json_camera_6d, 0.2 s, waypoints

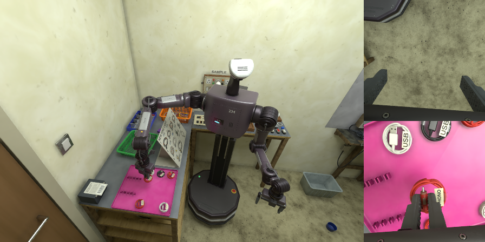R -223 353 1058, 1 82 57, 92 22 -32, 10. L 502 500 974, 0 81 59, 89 27 -37, 110. Base. Camera 1818, 0 -81 -59
{"right": {"position": [-0.223, 0.353, 1.058], "rotation": [0.386, -0.532, 0.754, 0.922, 0.216, -0.321], "gripper": 0.010}, "left": {"position": [0.502, 0.500, 0.974], "rotation": [0.457, -0.526, 0.717, 0.889, 0.274, -0.366], "gripper": 0.110}, "base": [0.000, 0.000, 0.000]}

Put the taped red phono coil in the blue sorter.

{"right": {"position": [-0.308, 0.297, 1.117], "rotation": [0.388, -0.542, 0.746, 0.922, 0.235, -0.308], "gripper": 0.000}, "left": {"position": [0.502, 0.500, 0.974], "rotation": [0.457, -0.526, 0.718, 0.890, 0.274, -0.366], "gripper": 0.110}, "base": [0.000, 0.000, 0.000]}
